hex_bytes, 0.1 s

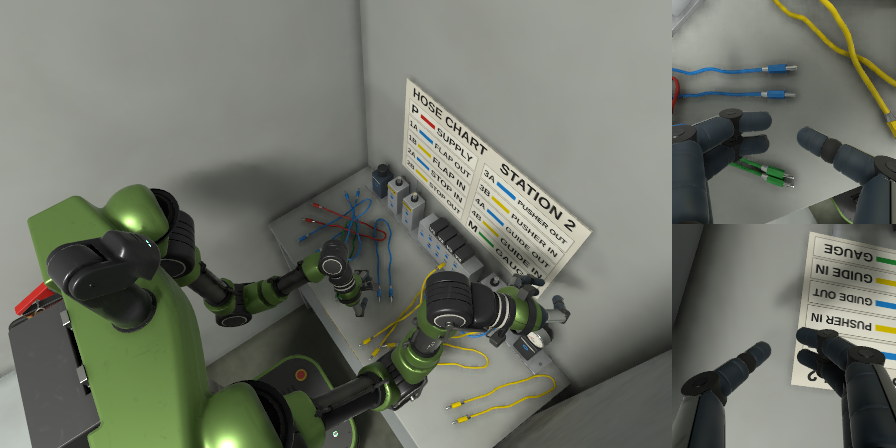R 317 785 306, 69 57 45, -65 21 73, 24, tips 0 -21 145, 12 20 147, -12 20 147. L -26 1196 489, 37 90 25, -8 29 -95, 21, tips 0 20 128, 12 -19 130, -12 -19 130. Base. Camera 1277, -8 85 52, 100 10 0

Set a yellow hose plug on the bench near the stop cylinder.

800800800800800800CFB8008008008008008008008008007F78878057B778F750D14800800800800800800800800800800800800
